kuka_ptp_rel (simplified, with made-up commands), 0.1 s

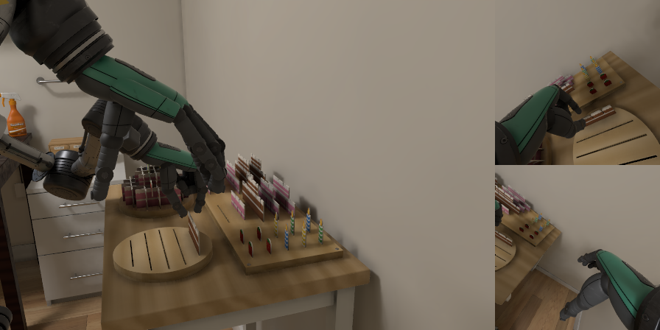R joints 67 64 -19 133 72 -107 49, 432 -245 214, 0 0 -100, 100 0 0, 96, tips 15 -12 123, 21 106 124, 4 106 125, -13 107 122, -28 104 102. L joints 58 21 -50 121 13 -108 60, 509 37 66, 12 -1 -99, -99 -10 -12, 3, tips 15 -33 124, 16 -60 126, 7 -42 72, -9 -40 65, -21 -38 58. Torso joints 180. Base. Camera 399 -671 355, 29 92 -28, 95 -30 -1

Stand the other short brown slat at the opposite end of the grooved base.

L: PTP_REL {A1 0.28, A2 1.56, A3 2.50, A4 -0.01, A5 2.11, A6 0.40, A7 -2.02}
L: GRIP(3.4)
L: SET_little({little_x -0.2, little_y 0.1, little_z 1.1})
